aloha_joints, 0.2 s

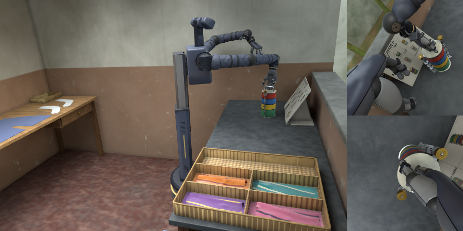R joints 87 -10 -100 32 95 -104 -6, 548 -28 1044, -58 -62 -52, 34 39 -85, 0, tips 64 95 79, 23 83 105, 5 84 111, -14 82 106, -24 37 54. L joints 115 61 -101 97 116 -64 -21, 541 242 1220, -1 0 -100, -57 82 0, 46, tips 15 -16 124, 23 -77 126, 6 -77 125, -10 -40 66, -22 -39 59. Torso joints 795. Base. Camera -106 -2141 1630, -4 94 -34, 100 1 -8
[2.000, 1.058, -1.769, 1.699, 2.022, -1.110, -0.362, 0.48, 0.015, -0.016, 0.124, 0.023, -0.077, 0.126, 0.006, -0.077, 0.125, -0.010, -0.040, 0.066, -0.022, -0.039, 0.059, 1.520, -0.177, -1.751, 0.556, 1.664, -1.813, -0.103, 0.00, 0.064, 0.095, 0.079, 0.023, 0.083, 0.105, 0.005, 0.084, 0.111, -0.014, 0.082, 0.106, -0.024, 0.037, 0.054, 0.795, 0.000, 0.000, 0.000]

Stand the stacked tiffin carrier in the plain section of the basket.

[2.003, 1.065, -1.769, 1.712, 2.018, -1.108, -0.356, 0.48, 0.015, -0.016, 0.124, 0.023, -0.077, 0.126, 0.006, -0.078, 0.125, -0.010, -0.040, 0.066, -0.021, -0.039, 0.059, 1.543, -0.149, -1.739, 0.622, 1.664, -1.804, -0.063, 0.00, 0.064, 0.095, 0.080, 0.023, 0.080, 0.105, 0.005, 0.084, 0.111, -0.014, 0.078, 0.106, -0.024, 0.037, 0.054, 0.796, 0.000, 0.000, 0.000]
